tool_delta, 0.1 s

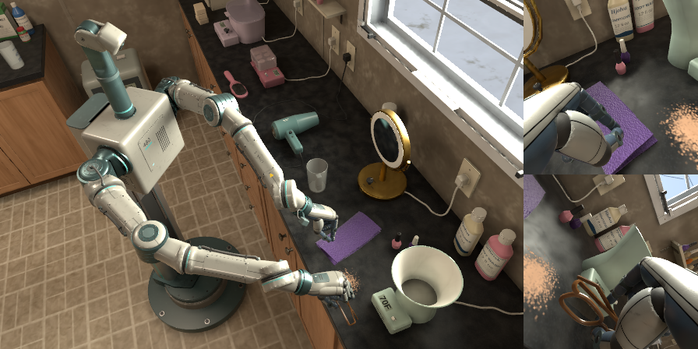R 110 1055 458, 43 86 -28, 89 -35 29, 17, tips 15 19 122, 15 70 122, 7 32 70, -8 29 64, -17 31 56. L 87 1065 659, 7 94 -33, -92 -6 -38, 0, tips 22 -48 118, 21 -60 122, 6 -36 87, -8 -31 78, -19 -32 71. Camera 1135, -8 75 66, 99 11 0

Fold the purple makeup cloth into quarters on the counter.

R500500500500500500485t501511498i501489498m500500500r500500498l501500501 L500503500499501497500t500498499i500503500m500500500r500500500l500500500
